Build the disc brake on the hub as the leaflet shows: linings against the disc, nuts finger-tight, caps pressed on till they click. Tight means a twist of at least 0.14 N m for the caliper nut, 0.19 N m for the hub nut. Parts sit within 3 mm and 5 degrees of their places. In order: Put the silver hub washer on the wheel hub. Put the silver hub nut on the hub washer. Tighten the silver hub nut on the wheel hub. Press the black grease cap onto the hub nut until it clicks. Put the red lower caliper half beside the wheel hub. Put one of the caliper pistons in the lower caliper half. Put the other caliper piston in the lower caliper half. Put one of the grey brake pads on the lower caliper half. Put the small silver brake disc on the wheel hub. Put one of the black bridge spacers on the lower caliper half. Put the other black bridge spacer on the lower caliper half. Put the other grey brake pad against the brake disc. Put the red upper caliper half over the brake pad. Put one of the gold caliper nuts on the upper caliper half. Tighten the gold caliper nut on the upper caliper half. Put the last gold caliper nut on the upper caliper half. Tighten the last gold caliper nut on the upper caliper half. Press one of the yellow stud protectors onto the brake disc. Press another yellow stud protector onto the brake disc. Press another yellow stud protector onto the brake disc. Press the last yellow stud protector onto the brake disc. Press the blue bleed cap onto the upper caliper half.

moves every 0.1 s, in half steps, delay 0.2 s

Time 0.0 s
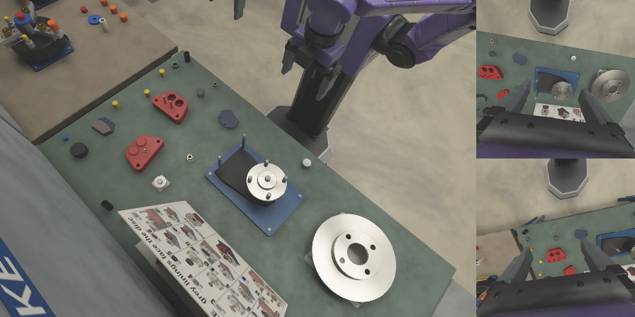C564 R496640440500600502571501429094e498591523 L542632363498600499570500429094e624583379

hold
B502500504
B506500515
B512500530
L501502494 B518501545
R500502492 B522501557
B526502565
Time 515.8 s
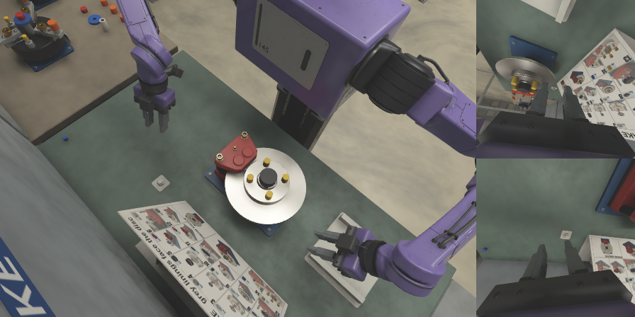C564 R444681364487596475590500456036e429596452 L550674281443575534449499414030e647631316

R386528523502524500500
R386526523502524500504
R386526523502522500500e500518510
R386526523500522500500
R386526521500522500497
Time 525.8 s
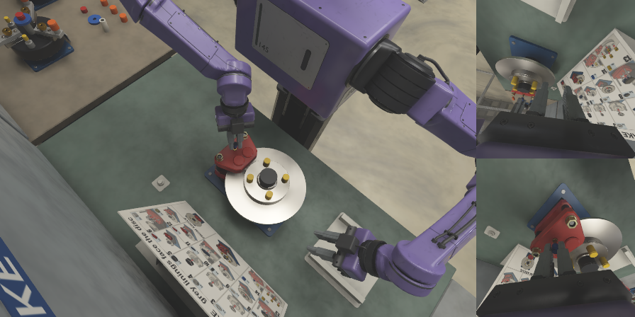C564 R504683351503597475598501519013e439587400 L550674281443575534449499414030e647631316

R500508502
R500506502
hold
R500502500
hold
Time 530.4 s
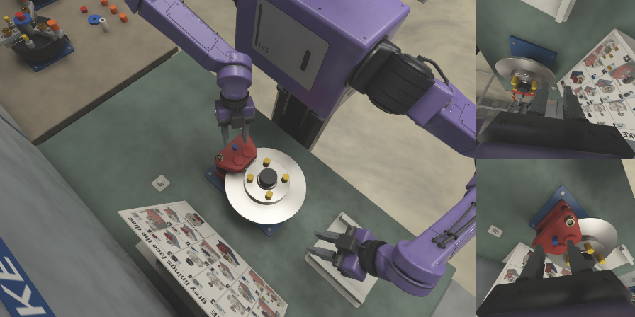C564 R504678352503597475598502519044e439584404 L550674281443575534449499414030e647631316

R468488513500510500508 L500500502500500500507
R452486520500516500500
R439486525500520500508 L500500502500500500506
R421486529500524500500e469498583
R409488530500528500506e467506597 L500500500500500500507
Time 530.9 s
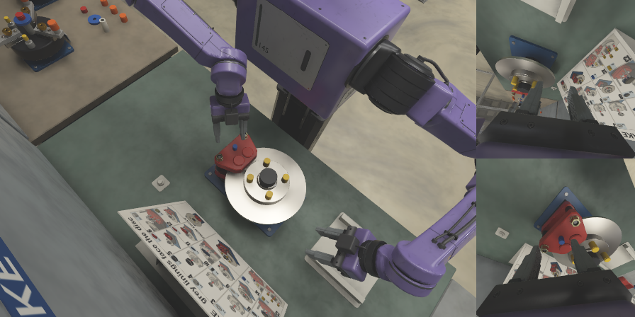C564 R498676355501597475599502512067e436582412 L550674281443575534449499414055e647631316

R399492530500530500500e470510604
R394498531500532500506e478516604 L500500500500500500506
R390502532502532500500e482520605
R388504534502534500506e488526606 L500500500500500500506
R385504535502534500500e495530603
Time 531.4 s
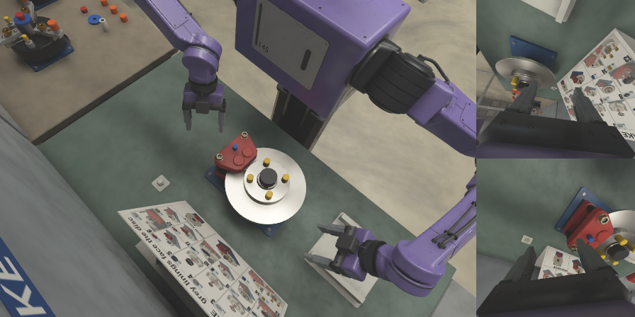C564 R479674361497597475600501491079e430585434 L550674281443575534449500414068e647631316

R385504535500532502505e500532598 L500500500500500500507
R392504533500530502500e504532589
R403502531502528502503e507530576 L500500500500500500506
R418502526502524500500e507526559
R434502520502520502500e507520543 L500500500500500500507
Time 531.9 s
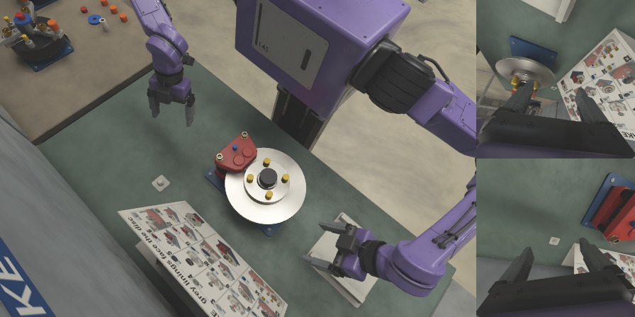C564 R456675368492597476595501469093e430591454 L550674281443575534449500414087e647631316

R452502514502514500500
R467502509500510502500
R482500506
hold
R498500502
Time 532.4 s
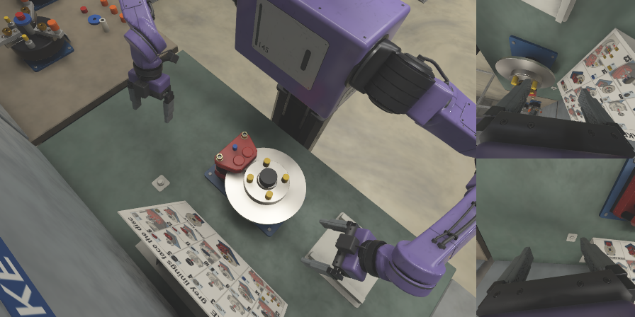C564 R445675372489597478591501458093e432595461 L550674281443575534449500414094e647631316

hold
hold
hold
hold
hold
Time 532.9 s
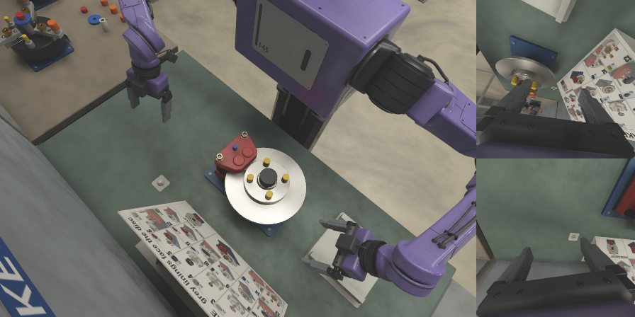C564 R444675372488597478590501457093e432595461 L550674281443575534449500414094e647631316

hold
hold
hold
hold
hold
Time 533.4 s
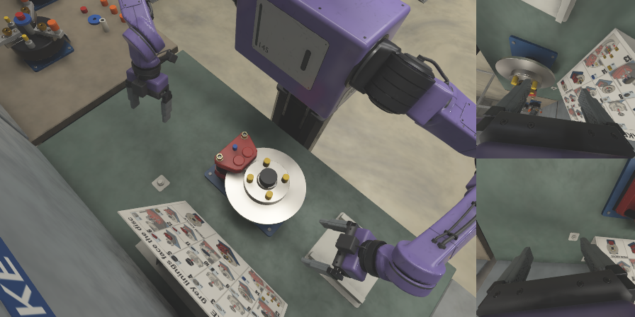C564 R444675372488597478590501457093e432595461 L550674281443575534449500414094e647631316

done
